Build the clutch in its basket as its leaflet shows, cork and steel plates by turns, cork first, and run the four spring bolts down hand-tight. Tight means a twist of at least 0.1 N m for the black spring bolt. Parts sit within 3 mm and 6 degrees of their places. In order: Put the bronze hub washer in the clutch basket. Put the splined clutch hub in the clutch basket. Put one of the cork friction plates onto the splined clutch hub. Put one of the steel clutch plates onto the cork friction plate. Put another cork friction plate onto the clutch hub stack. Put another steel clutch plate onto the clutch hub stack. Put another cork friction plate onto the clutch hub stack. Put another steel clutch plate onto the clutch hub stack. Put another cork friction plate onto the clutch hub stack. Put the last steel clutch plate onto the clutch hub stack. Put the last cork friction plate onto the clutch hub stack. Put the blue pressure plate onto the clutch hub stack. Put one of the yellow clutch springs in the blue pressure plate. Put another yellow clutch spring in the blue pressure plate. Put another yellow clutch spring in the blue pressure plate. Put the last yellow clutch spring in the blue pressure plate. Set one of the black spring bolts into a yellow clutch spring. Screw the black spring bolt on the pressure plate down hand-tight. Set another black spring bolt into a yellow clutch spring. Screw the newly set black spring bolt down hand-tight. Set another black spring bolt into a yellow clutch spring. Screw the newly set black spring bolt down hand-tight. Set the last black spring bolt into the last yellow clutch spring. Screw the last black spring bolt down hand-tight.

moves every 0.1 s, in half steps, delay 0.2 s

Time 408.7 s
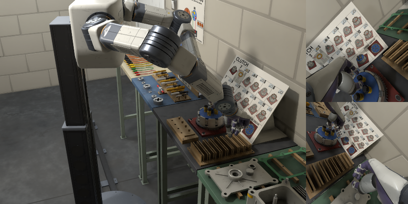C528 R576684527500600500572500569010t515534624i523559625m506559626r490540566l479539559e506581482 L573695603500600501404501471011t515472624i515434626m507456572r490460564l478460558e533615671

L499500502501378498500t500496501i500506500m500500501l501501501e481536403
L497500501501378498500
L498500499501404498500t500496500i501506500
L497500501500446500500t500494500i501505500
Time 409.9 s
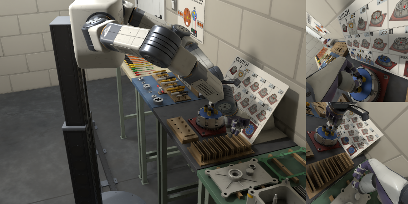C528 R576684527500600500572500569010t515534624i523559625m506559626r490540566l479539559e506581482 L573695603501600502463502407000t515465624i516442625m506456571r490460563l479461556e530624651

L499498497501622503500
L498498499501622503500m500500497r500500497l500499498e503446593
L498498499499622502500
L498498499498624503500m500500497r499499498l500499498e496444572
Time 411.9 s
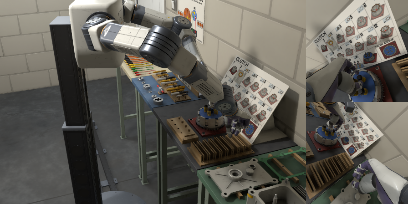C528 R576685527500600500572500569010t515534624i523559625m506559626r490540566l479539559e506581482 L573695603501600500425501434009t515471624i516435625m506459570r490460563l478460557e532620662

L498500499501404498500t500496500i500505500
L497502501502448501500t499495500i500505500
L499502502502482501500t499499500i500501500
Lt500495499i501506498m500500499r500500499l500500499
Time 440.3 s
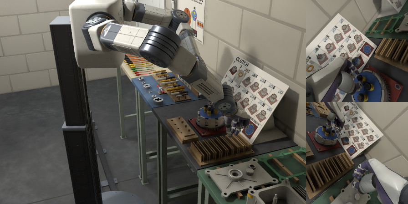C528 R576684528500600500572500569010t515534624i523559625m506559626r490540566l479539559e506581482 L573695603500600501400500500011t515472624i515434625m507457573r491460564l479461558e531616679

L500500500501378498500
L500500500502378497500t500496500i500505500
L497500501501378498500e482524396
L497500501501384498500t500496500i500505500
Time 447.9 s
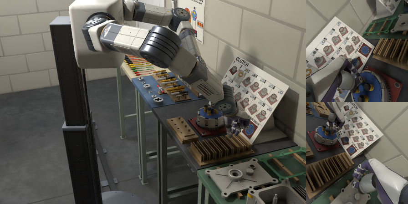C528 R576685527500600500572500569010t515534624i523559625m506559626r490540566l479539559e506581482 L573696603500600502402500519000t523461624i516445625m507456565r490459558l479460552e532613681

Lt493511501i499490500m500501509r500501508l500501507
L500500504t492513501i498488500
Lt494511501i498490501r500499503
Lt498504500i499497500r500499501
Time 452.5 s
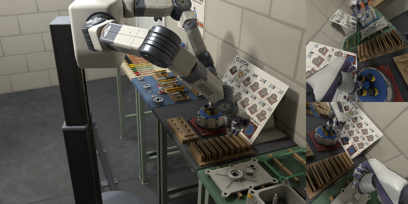C528 R576685527500600500572500569010t515534624i523559625m506559626r490540566l479539559e506581482 L573696603500600503432498573009t515470624i515436625m506456574r490460566l479461559e534598683

L503500502t500496500i500504500
Lt500496500i500504500
Lt500499500i500501500
L500500500500504500500t501486495i502512496m500500499r500500499l500500499
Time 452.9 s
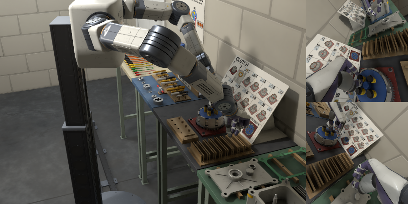C528 R576684527500600500572500569010t515534624i523559625m506559626r490540566l479539559e506581482 L573696603500600502422499563003t515466625i516440625m506456574r490460566l479461559e532605686

L498502499501524503500t503473489i504523490m500500497r500500497l500500497
L498502499501544503500t504465482i506531483l501500497
L498500499499552502500t504467484i505532483m500500497r500500497e515448474
L497500498499548502500i503532482m500500497r500500497l501499498e514452469
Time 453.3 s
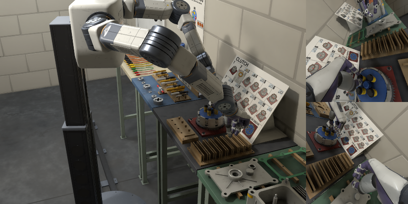C528 R576684528500600500572500569010t515534624i523559625m506559626r490540566l479539559e506581482 L573696604500600503429498570000t516464624i519442625m506456572r490460564l479461558e532604686

Re496502495 L498500499500542500500t503467484i505532483m500500497l501500498e511468478
L501500498501536498500m500500497r500500497l500500498e502498492
L498500499500526500500m500500497r500500497l500500498
Lt500471486i505527486
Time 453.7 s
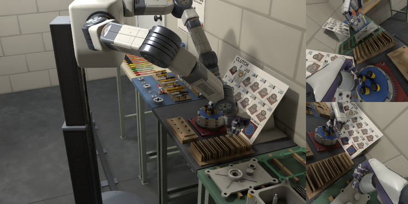C528 R576685527500600500572500569010t515534624i523559625m506559626r490540566l479539559e506581482 L574696604500600503454498589000t518464624i516442625m506456569r490460561l479460555e535595681

L498500499t499487496i502512496m500501500r500499500
L498500499500498500500t499501500i500499500m500500502r500500502l500500501
Lt499503500i500498500
Lt499505500i500496500e500502500
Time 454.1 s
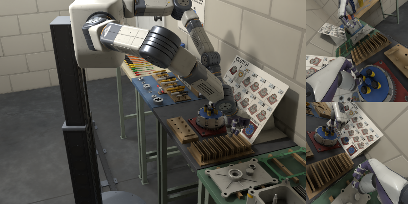C528 R576684528500600500572500569010t515534624i523559625m506559626r490540566l479539559e506582481 L574696604500600502461498592000t520463624i516442625m506456567r490460559l479460553e534597682

Lt498508500i499494500m500500502r500500502l500500502
Lt497507500i499493500m500500502r500500503l501501503
Lt497503500i499497500m500500502r500499503
L500494500m500500502r500500502l500501502e498504508
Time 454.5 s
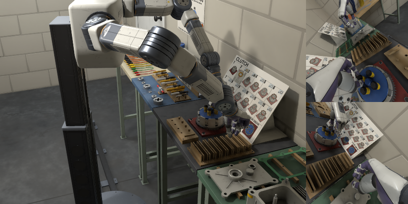C528 R576684527500600500572500569010t515534624i523559625m506559626r490540566l479539559e506582481 L573696603500600503460498592010t518471625i515436625m506456570r490460562l479460555e534597682

L496480502i500501500m500500502r500500502l500500502e496496514
L485466510500496500500m500500502e492486530
L464456525500486500500m500500502e483482553
L441456540499474502500t500509500i500491500l500500501e469494579
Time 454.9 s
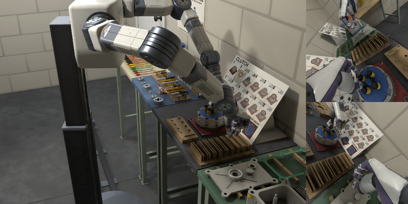C528 R576684527500600500572500569010t515534624i523559625m506559626r490540566l479539559e506582481 L573693604500600503460498592012t515472625i515434625m506456572r491460565l479461558e534597684

L428456550499466502500t500519500i500482500
L423460554497462501500i500483500
L425462555498460499500
L424464553500460500500
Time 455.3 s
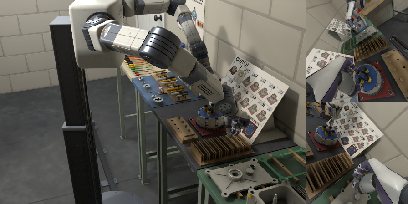C528 R576685527500600500572500569010t515534624i523559625m506559626r490540566l479539559e506582481 L561685612499600502444498583030t515484625i515422626m507456574r491460565l479461559e528596698

L423464554499460502500
L426468549499466502500e449504558
L437476544500478500500
L454482531500488500500
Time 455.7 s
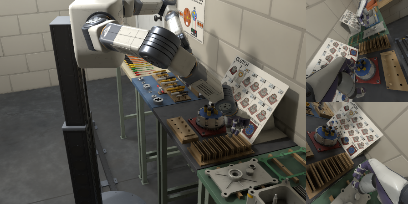C528 R576684527500600500572500569010t515534624i523559625m506559626r490540566l479539559e506582481 L546677623499600500424499565040t515491625i515416625m507456574r491460565l479461559e516601715

L476492516
L492498505
hold
hold
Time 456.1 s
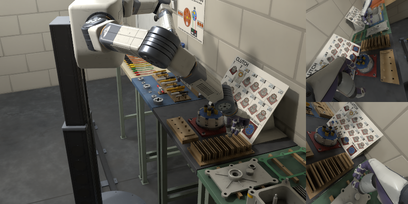C528 R575684527500600500572500569010t515534624i523559625m506559626r490540566l479539559e506582481 L538674628500600500419500559040t515491625i515416625m507456574r491460565l479461559e509601722

hold
hold
hold
hold
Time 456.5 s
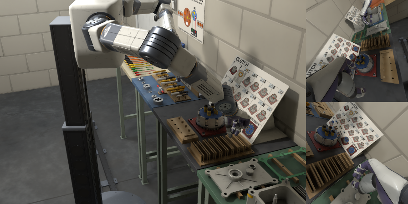C528 R576685527500600500572500569010t515534624i523559625m506559626r490540566l479539559e506582481 L538674628499600500419499559040t515491625i515416625m507456574r491460565l479461559e509601722

hold
hold
hold
hold
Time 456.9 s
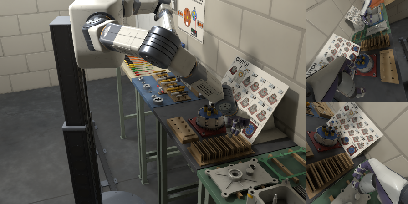C528 R576684527500600500572500569010t515534624i523559625m506559626r490540566l479539559e506582481 L538674628499600500419499559040t515491625i515416625m507456574r491460565l479461559e509601722

hold
hold
hold
hold
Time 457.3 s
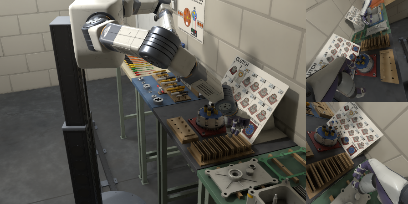C528 R576684527500600500572500569010t515534624i523559625m506559626r490540566l479539559e506582481 L538674628499600500419499559040t515491625i515416625m507456574r491460565l479461559e509601722

done
